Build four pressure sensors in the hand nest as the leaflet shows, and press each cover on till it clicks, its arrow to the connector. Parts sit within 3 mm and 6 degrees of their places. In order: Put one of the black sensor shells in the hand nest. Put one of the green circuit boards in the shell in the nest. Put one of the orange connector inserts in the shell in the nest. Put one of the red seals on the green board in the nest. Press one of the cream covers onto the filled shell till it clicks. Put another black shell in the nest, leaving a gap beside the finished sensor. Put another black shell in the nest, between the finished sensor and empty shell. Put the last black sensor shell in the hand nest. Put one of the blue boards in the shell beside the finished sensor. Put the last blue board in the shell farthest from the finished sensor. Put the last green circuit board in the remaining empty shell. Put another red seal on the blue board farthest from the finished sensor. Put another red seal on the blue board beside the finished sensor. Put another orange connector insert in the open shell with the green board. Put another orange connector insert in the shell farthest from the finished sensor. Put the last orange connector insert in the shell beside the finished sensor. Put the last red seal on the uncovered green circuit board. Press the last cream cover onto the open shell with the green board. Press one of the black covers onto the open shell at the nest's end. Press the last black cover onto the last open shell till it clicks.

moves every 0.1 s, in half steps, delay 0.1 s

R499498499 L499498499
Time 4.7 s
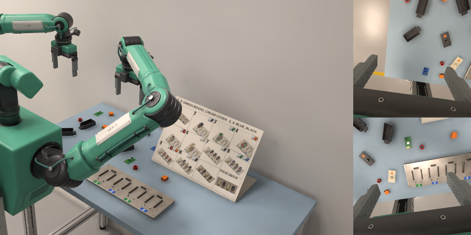C530 R469704634500600499581500441110e500663548 L393704688501600499581499442110e301664692

R499496499 L499496499
R499490499e500492503 L499490499e504492502
R497480497e500482503 L499482499e503482503
R497472497e500472503 L497472497e503472503
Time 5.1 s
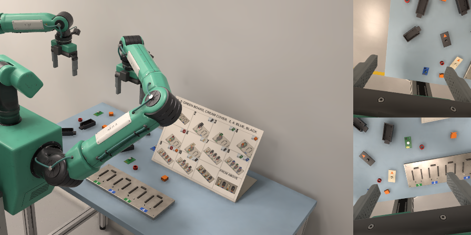C530 R469702634500600499581500441110e500663548 L394703688500600499581499442110e301664692

R497466497e501466504 L497466497e503466503
R499456499e501460504 L499456499e504458502
R499448499e500456503 L500448497e504456502
R499444499e498456504 L500444497e504456499
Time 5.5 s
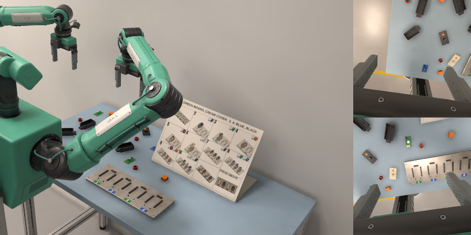C530 R469694634500600499581500441110e500655548 L393695688501600499581499442110e301656692

R499448499e498456504 L499448499e504456499
R499456499e500460503 L497456497e503458500
R500458497e501460504 L497458497e503462503
R500456497e501460504 L499456499e503460503
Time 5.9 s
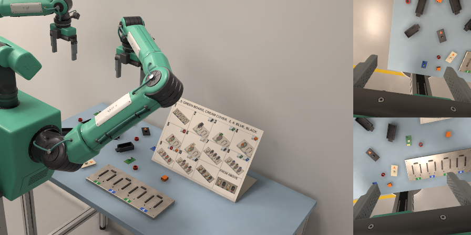C530 R469684634500600499581500441110e499646548 L393684688500600499581499442110e301647691

R499458499e501460504 L499458499e503460503
R497458497e500460503 L499458499e504460502
R497458497e500460503 L499458499e504460502
R497460497e500460503 L497460497e504460502
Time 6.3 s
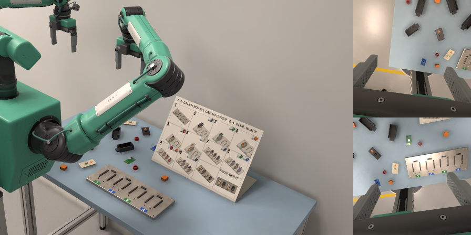C530 R469675634500600499581500441110e499637548 L393675688500600499581499442110e301638691

R499460499e501460504 L499460496e503460503
R499456499e501458504 L500456497e504458502
R499456499e501460504 L499456499e504458502
R500458497e500460503 L499458499e501460501
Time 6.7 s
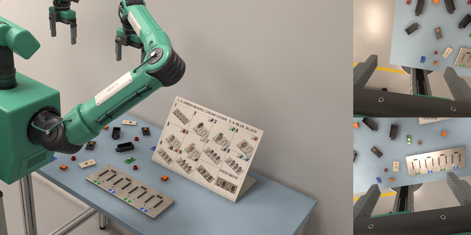C530 R469666634500600499581500441110e499628548 L394667688501600499581499442110e301629691

R500460497e500460503 L497460497e503462503
R497458497e501460504 L497458497e503460503
R497456497e501458504 L499456499e504458502
R499456499e501458504 L499456499e504458502
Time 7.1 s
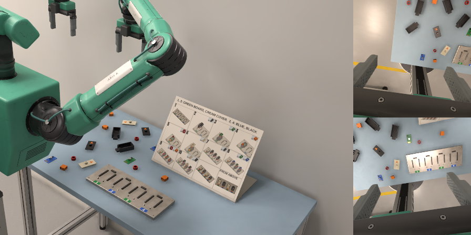C530 R469658634500600499581500441110e499619548 L393658688501600499581499442110e301621691

R499456499e501458504 L499456499e504458502
R497456497e501458504 L497458497e504458502
R497456497e500458503 L497456497e504458502
R497456497e500458503 L499456496e504458502
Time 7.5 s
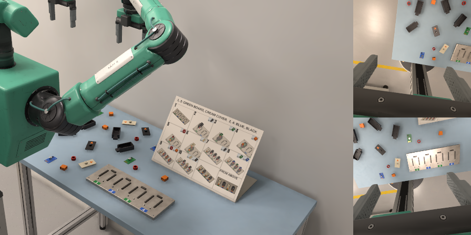C530 R469649634500600499581500441110e499610548 L393649688500600499581499442110e301611691

R499456499e501458504 L500454497e504458502
R499454499e501458504 L499454499e504456502
R499456499e501458504 L499456499e504458502
R497460497e500458503 L499460499e503460503
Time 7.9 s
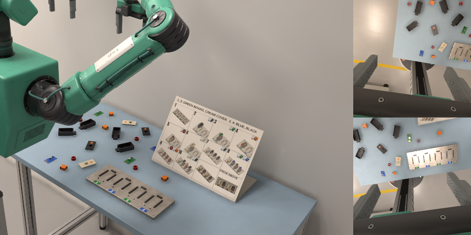C530 R469639634500600499581500441110e499601548 L393640688500600499581499442110e301602691

R497468497e503460503 L497468497e503462503
R500474497e503470503 L497476497e501470504
R500486497e503484503 L497486497e503484503
L499492499
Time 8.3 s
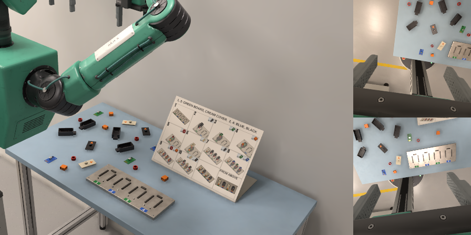C530 R469633634500600499581500441110e500592547 L393634688501600499581499442110e301594692

hold
hold
hold
R497496497
B501494500
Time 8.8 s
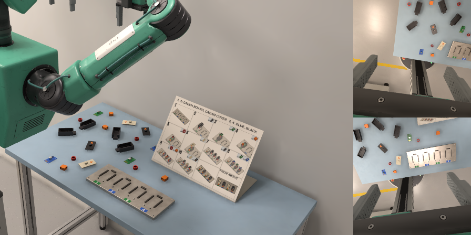C530 R469633634500600499581500441110e500592547 L393633688501600499581499442110e301593692

B502481500
B504466500
B505454499
B506446498
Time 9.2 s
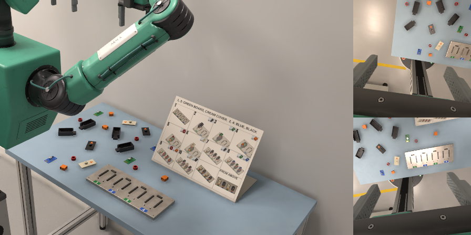C530 R473633632501600499581499441110e506593544 L398633686501600499581498442110e308593688

B506446499
B506453499
B504465499
B502481499
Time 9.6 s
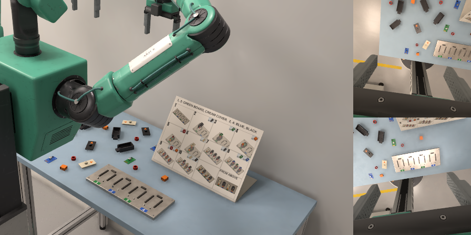C530 R497634618499600500581501441110e525592533 L422633672500600500581500441110e327593678

hold
hold
hold
hold
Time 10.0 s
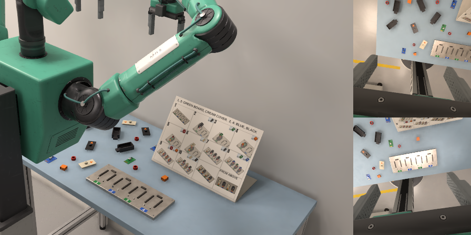C530 R498633617500600499581499441110e529592531 L423633671501600499581499441110e331594675

hold
L507498493
hold
hold
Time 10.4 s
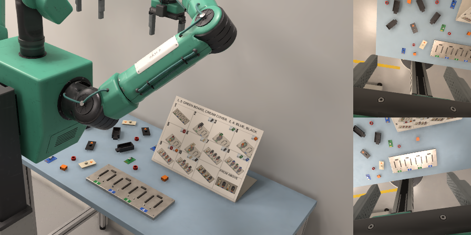C530 R500633617500600499581500441110e529592530 L425633671500600499581499441110e332593675

L493504501500500500460
L494524508500500500460
L494552517500502500460
L491580528500502500480e488536525
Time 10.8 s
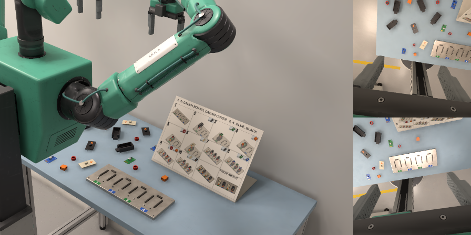C530 R499633617500600499581500441110e529592530 L424635672500600499581499441078e331594676

L488600536500504500500e485542528
L483612541e485550531
L483616541501504499500e488554531
L483618541e489554529
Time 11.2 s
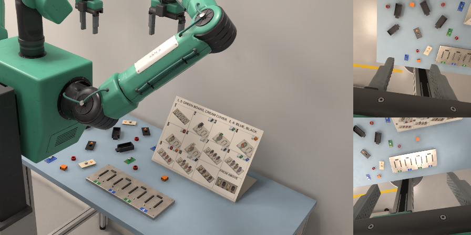C530 R499633617500600499581500441110e529592530 L421659681500600499579499439058e327606683

L485618539500504500500e494552528
L485616539500504500500e497552525
R500500497 L486616541e499552525
L485616542501502499500e501552524
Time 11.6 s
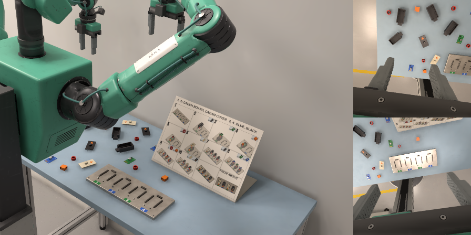C530 R499633617500600499581500441110e529592530 L418685690500600499578499437058e326617689

L485618542501504499500e505552523
L485618539500504500500e504572527
L488618536500504500500e506578527
L489622532e514570523
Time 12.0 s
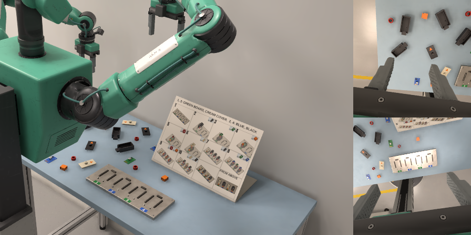C530 R499633617500600499581500441110e529592530 L416707698500600499576499435058e326627693

L491620525501502499500
L492624518e517572517
L495624513e521574516
L497620508
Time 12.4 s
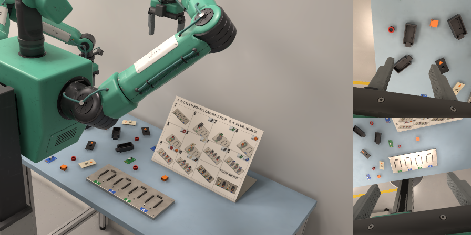C530 R499633617500600499581500441110e529592530 L414734704500600499575499434058e328642697

L498616507503502500500
L500602503
L500586500501500499500
L499564499
